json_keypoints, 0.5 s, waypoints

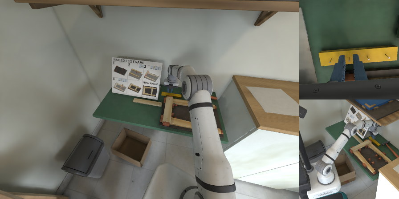R 684 374 866, 10 3 -99, 28 -96 0, 15. Base. Head 29 47. Camera -7 189 1508, 60 33 -73, 49 -87 0
{"arm": {"points": [671.9, 370.9, 985.6, 679.0, 391.0, 866.2, 688.8, 357.6, 866.3]}, "base": [0.0, 0.0, 0.000], "head": [0.507, 0.821]}

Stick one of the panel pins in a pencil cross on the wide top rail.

{"arm": {"points": [671.8, 371.4, 980.6, 678.7, 391.3, 861.2, 688.6, 358.0, 861.3]}, "head": [0.509, 0.821]}
